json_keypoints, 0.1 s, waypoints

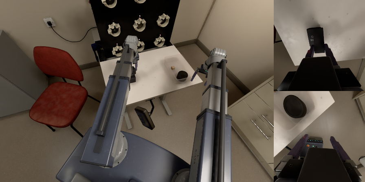R 685 -125 847, 0 0 -100, 0 -100 0, 80. L 586 338 847, 0 0 -100, 67 -74 0, 35. Camera 24 31 1534, 49 24 -84, 44 -90 0
{"right": {"points": [685.1, -125.1, 967.2, 685.0, -75.2, 847.2, 685.0, -175.2, 847.2]}, "left": {"points": [586.5, 338.5, 967.1, 604.9, 317.9, 847.1, 568.0, 358.7, 847.0]}}

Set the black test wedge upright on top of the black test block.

{"right": {"points": [685.4, -125.6, 967.0, 685.3, -75.6, 846.9, 685.4, -175.6, 847.0]}, "left": {"points": [569.9, 347.2, 967.0, 585.1, 330.7, 847.0, 554.4, 363.8, 847.0]}}
